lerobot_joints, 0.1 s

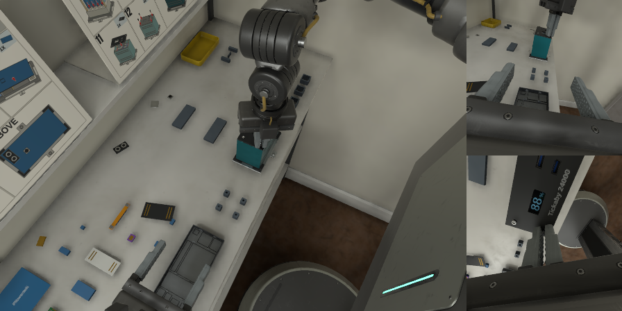R joints 83 27 -97 125 -85 -12 59, 401 -174 967, 2 1 -100, -77 -63 -2, 5. L joints 52 60 -104 114 7 25 -135, 381 135 983, 12 -98 -14, -99 -12 0, 84. Torso joints 836. Base. Camera 239 205 1585, 27 -43 -86, -83 -56 2
{"right_j1.pos": 83.4, "right_j2.pos": 27.3, "right_j3.pos": -97.3, "right_j4.pos": 125.4, "right_j5.pos": -84.8, "right_j6.pos": -11.8, "right_j7.pos": 58.8, "right_grip.pos": 5, "left_j1.pos": 52.0, "left_j2.pos": 59.5, "left_j3.pos": -103.6, "left_j4.pos": 114.2, "left_j5.pos": 7.5, "left_j6.pos": 25.4, "left_j7.pos": -134.7, "left_grip.pos": 76, "t1.pos": 835.7, "forward.pos": 0.0, "left.pos": 0.0, "turn_left.pos": 0.0}

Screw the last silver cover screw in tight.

{"right_j1.pos": 83.6, "right_j2.pos": 27.0, "right_j3.pos": -97.7, "right_j4.pos": 125.6, "right_j5.pos": -84.9, "right_j6.pos": -11.8, "right_j7.pos": 77.9, "right_grip.pos": 10, "left_j1.pos": 52.0, "left_j2.pos": 59.5, "left_j3.pos": -103.6, "left_j4.pos": 114.2, "left_j5.pos": 7.5, "left_j6.pos": 25.4, "left_j7.pos": -134.7, "left_grip.pos": 76, "t1.pos": 835.7, "forward.pos": -0.1, "left.pos": 0.0, "turn_left.pos": 0.0}
